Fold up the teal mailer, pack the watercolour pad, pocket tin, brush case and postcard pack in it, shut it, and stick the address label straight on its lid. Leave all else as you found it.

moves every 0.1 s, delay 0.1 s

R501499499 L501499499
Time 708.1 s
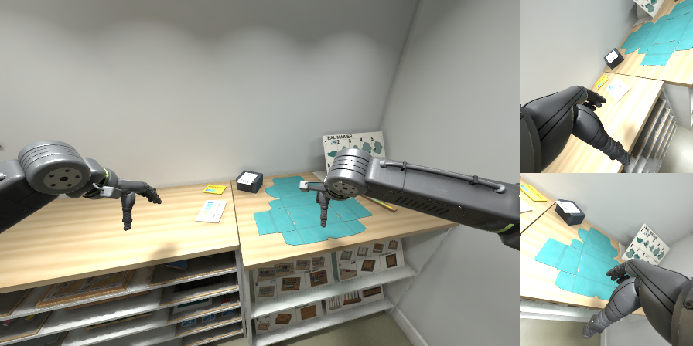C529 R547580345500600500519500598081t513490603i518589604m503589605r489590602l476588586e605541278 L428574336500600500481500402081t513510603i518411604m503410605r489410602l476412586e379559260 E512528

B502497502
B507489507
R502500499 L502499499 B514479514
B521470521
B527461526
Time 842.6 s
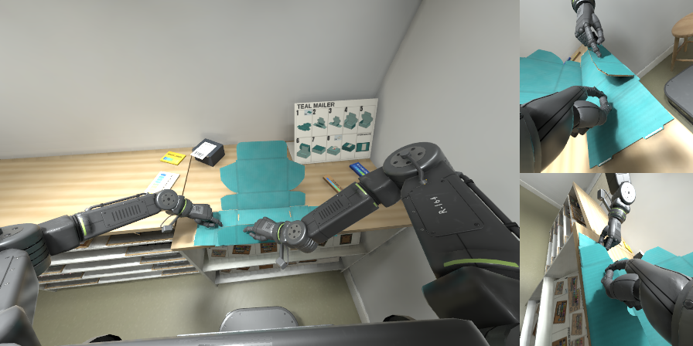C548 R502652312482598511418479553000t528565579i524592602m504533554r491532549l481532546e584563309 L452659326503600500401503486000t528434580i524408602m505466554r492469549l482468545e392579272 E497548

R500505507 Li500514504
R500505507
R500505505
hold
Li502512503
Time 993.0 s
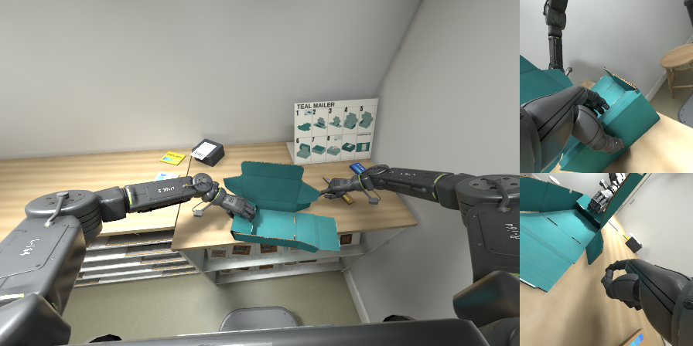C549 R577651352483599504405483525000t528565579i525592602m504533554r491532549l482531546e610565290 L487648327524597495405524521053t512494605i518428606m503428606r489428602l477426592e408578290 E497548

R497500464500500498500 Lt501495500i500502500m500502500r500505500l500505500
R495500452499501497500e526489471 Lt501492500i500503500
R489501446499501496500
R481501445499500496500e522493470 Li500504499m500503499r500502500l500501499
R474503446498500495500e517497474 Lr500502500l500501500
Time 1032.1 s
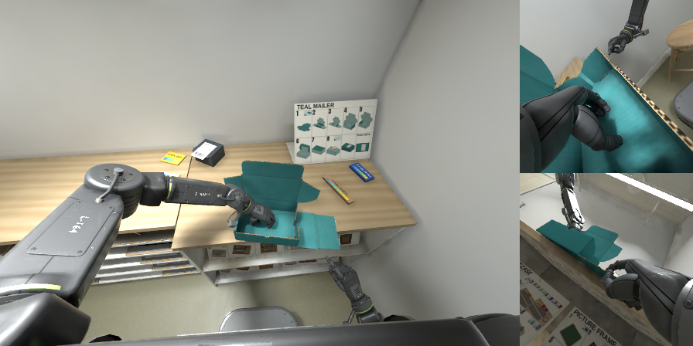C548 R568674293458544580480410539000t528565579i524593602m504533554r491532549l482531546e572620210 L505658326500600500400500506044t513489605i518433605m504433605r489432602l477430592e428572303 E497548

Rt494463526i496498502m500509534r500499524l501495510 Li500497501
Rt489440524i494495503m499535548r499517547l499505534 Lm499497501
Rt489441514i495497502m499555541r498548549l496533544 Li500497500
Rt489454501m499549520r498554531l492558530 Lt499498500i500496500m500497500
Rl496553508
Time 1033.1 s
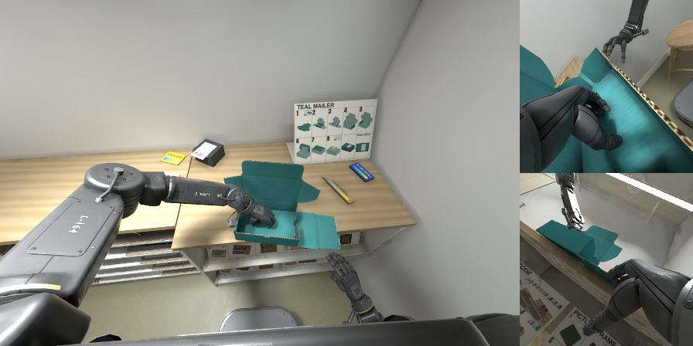C548 R568673294458544580480410539074t513497604i517584605m503584605r490581602l477579590e572620208 L505658326500600500400500506044t513489605i518433605m503431605r489432602l477430592e428572303 E497548

R493461505499500499500t500506500i500490500m500493500r500496500
R490451505t500503500i500496500m500495500r500497500e499483466
R489445506499501499500t500502500i500499500m500499500 Li500496500m500499501
R488445512499502500500t500512500i500495500m500496500e502483472
R485448522499503500500t500502500i500499500m500499500 L499508499
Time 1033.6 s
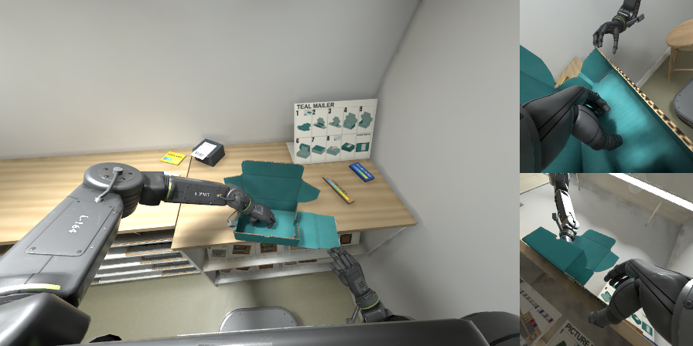C548 R564652297460546579479411541052t513510605i517573605m503575605r490574602l477575592e572613196 L505658326500600500400500506045t513489604i518431605m503431605r489432602l477430592e428571304 E497548

R481452531498503499500t500509500i500494500m500496500 Lm501500501
R480455536498503499500t500494500i500501500m500499500
R481458540498503499500e512503509 Li500499500m501500501
R484464543498503499500 L498507498i500500501
R487471547 Lt499496500i500502500m500501500
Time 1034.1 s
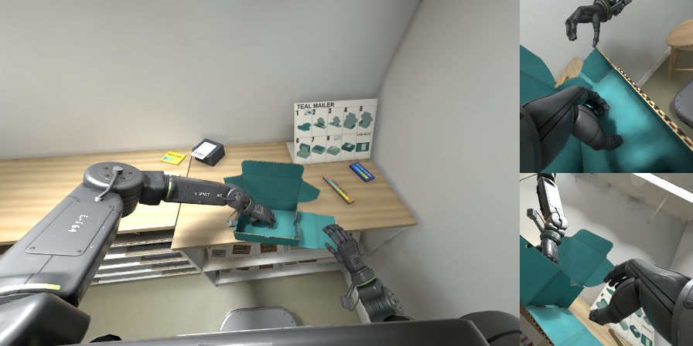C548 R557636311464550579479413545055t513506605i517573605m503573605r490574602l477575592e575612197 L505657326500600500400500506046t513489605i518430605m503431605r489432602l477430592e428571303 E497548

R491479552e522515539 Lt500492499i500505500m500502500
R494485553 Lt500489499i500506500m500503500
R497489549 Li500506500
R500493541 L499506499
R501497533 Lt501491499
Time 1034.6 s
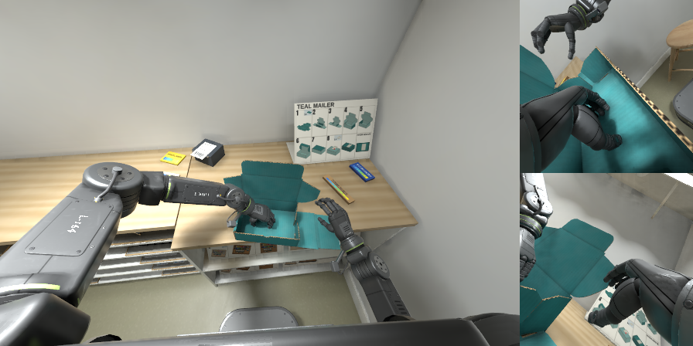C548 R555630330464550579479413546055t513505605i517573605m503573605r490574602l477575592e583618212 L505658325500600500400500506044t513488604i517430605m503433605r489432602l477430592e428571303 E497548

R502499525e508505525 Lt500493500i500505500
R501500519m500501500 Lt500496500i500504500m500501500
R501500513 Lt500498500i500503500
Rm500502501
Lt500499500i500502500m500499500
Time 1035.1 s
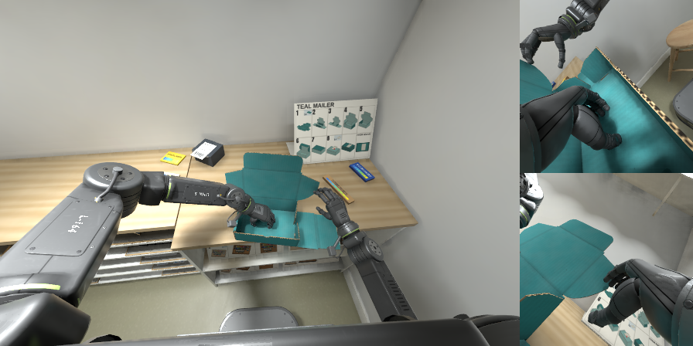C548 R556630336464550579479413545055t513505605i517573605m503572605r490574602l477575592e585620220 L505658325500600500400500506043t513488604i517431605m503434605r489432602l477430592e428571303 E497548

Lt500499500
Rm500503500
Lt500500501i500501500
R499500499
R500502491
R502504482 L498506499500500500500t500501500
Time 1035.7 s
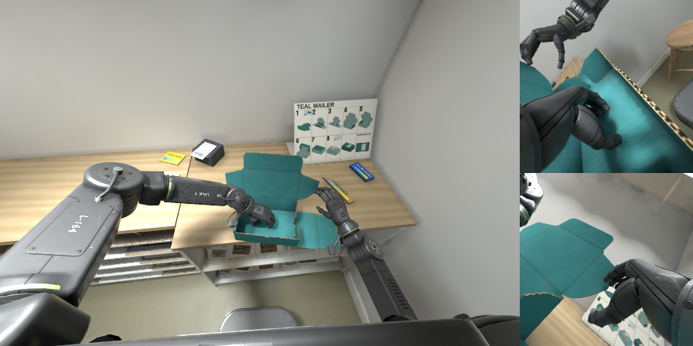C548 R556631335464550579479413545056t513505605i517573605m503575605r490574602l477575592e585620219 L505658325500600500400500506043t513487605i518431605m503433605r489432602l477430592e428571303 E497548

R504508467e490494469
R505512455m500499500
R507514446e482486452
R508515444
R509522448501499501500m500499500
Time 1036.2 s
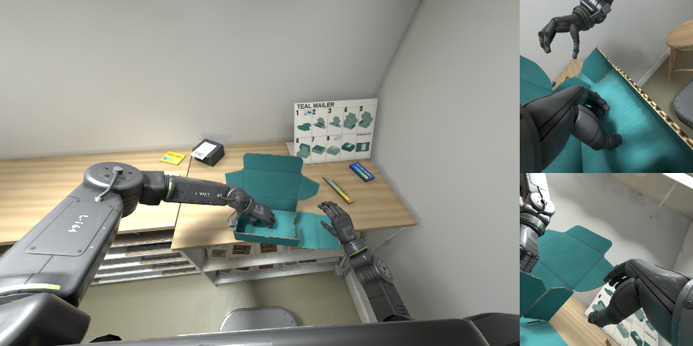C548 R558635319464550579479414546056t513505605i517573605m503574605r490574602l477575592e579616204 L505658325500600500400500506043t513488604i518431605m503433605r489432602l477430592e428571303 E497548

R511530453502498501500e480490473
R513536457503497501500
R514539458503497501500
R514541460503497502500e492499495
R513543464503497502500
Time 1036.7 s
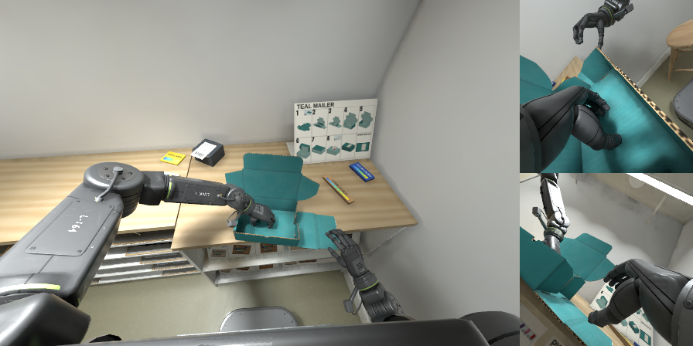C548 R564650300461546579479411541056t513505605i517573605m503574605r490574602l477575592e572613196 L505658325500600500400500506043t513488604i518431605m503433605r489432602l477430592e428571303 E497548

R511548474
R508552484502498501500
R505553494502498501500e502519534
R504549500502498501500
R503536505
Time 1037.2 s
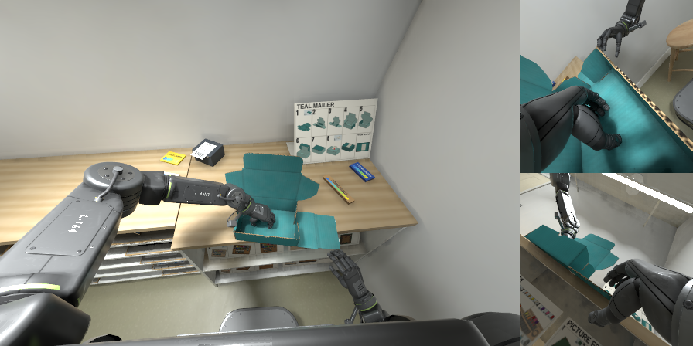C548 R567669294457542580480409537056t513505605i517573605m503574605r490574602l477575592e571619205 L505658325500600500400500506043t513488604i518431605m503433605r489432602l477430592e428571303 E497548

R502523508
R501511507
hold
hold
hold
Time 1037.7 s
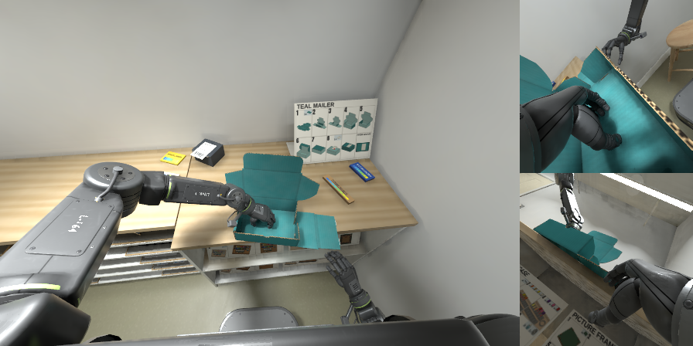C548 R567673297457542580480409537056t513505605i517573605m503574605r490574602l477575592e572621212 L505658325500600500400500506043t513488604i518431605m503433605r489432602l477430592e428571303 E497548

hold
R500500504
R501499510
R502498518
R502496524
R503492526500499500500
R503486524500497500500
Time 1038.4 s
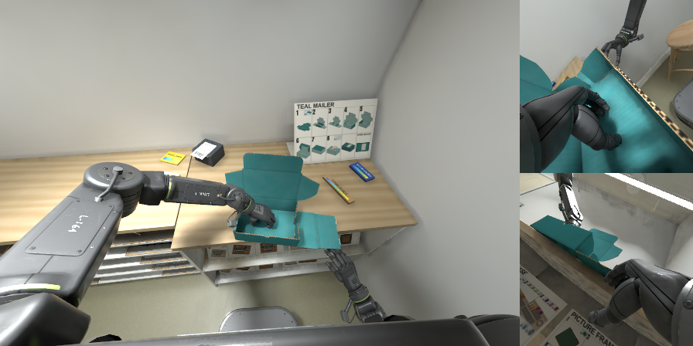C548 R568673302457542580480409537056t513505605i517573605m503573605r490574602l477575592e573622216 L505658325500600500400500506043t513488604i518431605m503433605r489432602l477430592e428571303 E497548

R504479519500494500500
R503474514499491499500
R502470511497487497500
R499468510495484496500e527490497
R497468511493482495500
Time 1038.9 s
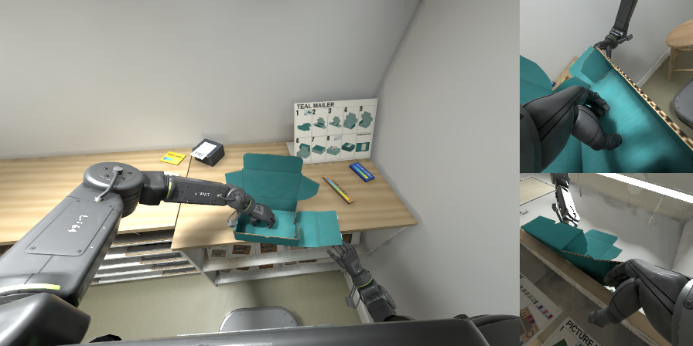C548 R569663309448546572473411536055t513505605i517573605m503573605r490574602l477575592e580620216 L505658325500600500400500506043t513488604i518431605m503433605r489432602l477430592e428571303 E497548

R495470511493482494500
R494472510493482493500
R493474509493482492500
R493475509493481491500
R492476509493481491500m500501499
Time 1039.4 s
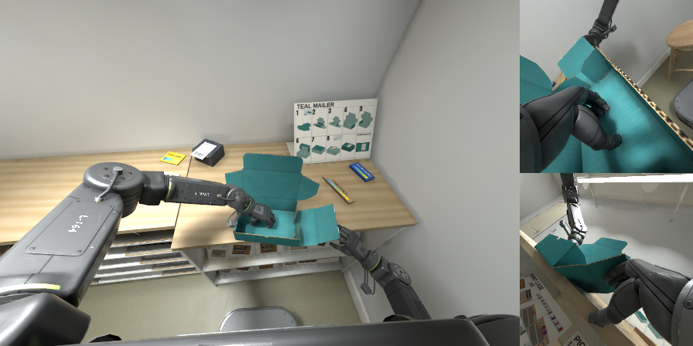C548 R566652313437558552455418536055t513505605i517573605m503573605r490574602l477575592e594615219 L505658325500600500400500506043t513488604i518431605m503433605r489432602l477430592e428571303 E497548

R491478510493481491500
R489480510494482491500e533481525
R489483508495485491500
R490486506496488493500m500502500
hold
